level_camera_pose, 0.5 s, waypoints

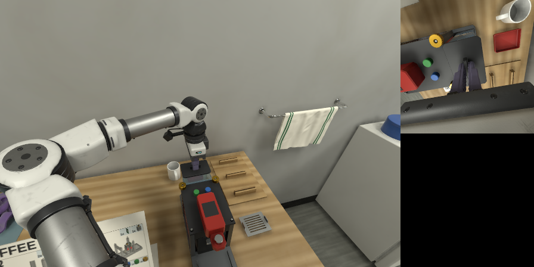R -19 461 466, 0 100 0, -25 0 97, 7. Base. Camera 680, 0 57 82, 100 0 0
R495615366500600500475500597007 B500500500

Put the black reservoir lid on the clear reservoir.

R496618366500600500475500597000
